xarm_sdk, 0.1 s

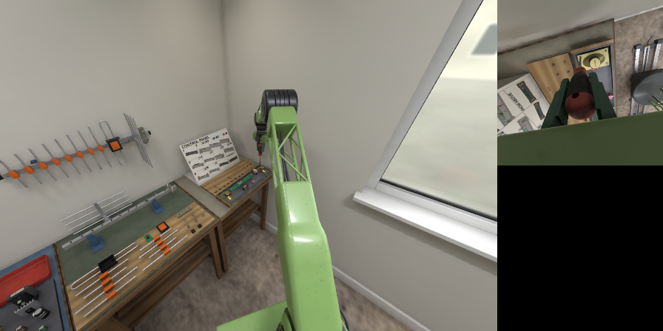R 1032 -216 158, 0 -1 -100, -83 -55 0, 32. Base. Camera 24 170 760, 79 -23 -56, -28 -96 0
arm.set_servo_cartesian([1032.4, -216.1, 158.3, 179.8, -0.8, -56.5])
arm.set_gripper_position(261)
base.move(0.0, 0.0, 0.0)

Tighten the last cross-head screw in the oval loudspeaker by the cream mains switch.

arm.set_servo_cartesian([1032.5, -216.2, 154.3, 179.8, -0.8, -65.5])
arm.set_gripper_position(4)
